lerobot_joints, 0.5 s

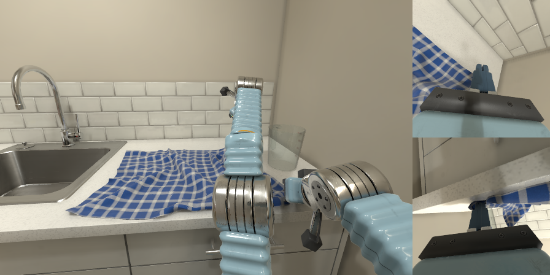R joints -63 55 38 48 -46 52 19, 244 472 931, 21 79 -58, -96 26 0, 0. L joints 31 -1 -35 44 -16 63 -133, 183 780 1060, 17 80 -57, 81 21 54, 2. Torso joints 254. Camera -21 95 1204, 9 95 -29, 100 -9 0
{"right_j1.pos": -62.5, "right_j2.pos": 54.9, "right_j3.pos": 38.0, "right_j4.pos": 48.2, "right_j5.pos": -46.4, "right_j6.pos": 51.6, "right_j7.pos": 19.2, "right_grip.pos": 0, "left_j1.pos": 30.5, "left_j2.pos": -1.4, "left_j3.pos": -34.6, "left_j4.pos": 44.0, "left_j5.pos": -16.2, "left_j6.pos": 63.3, "left_j7.pos": -132.5, "left_grip.pos": 2, "t1.pos": 254.0}

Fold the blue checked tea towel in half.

{"right_j1.pos": -62.6, "right_j2.pos": 55.3, "right_j3.pos": 37.9, "right_j4.pos": 47.9, "right_j5.pos": -46.3, "right_j6.pos": 52.1, "right_j7.pos": 19.0, "right_grip.pos": 0, "left_j1.pos": 28.0, "left_j2.pos": -5.3, "left_j3.pos": -27.2, "left_j4.pos": 44.2, "left_j5.pos": -25.8, "left_j6.pos": 66.7, "left_j7.pos": -106.3, "left_grip.pos": 0, "t1.pos": 253.6}
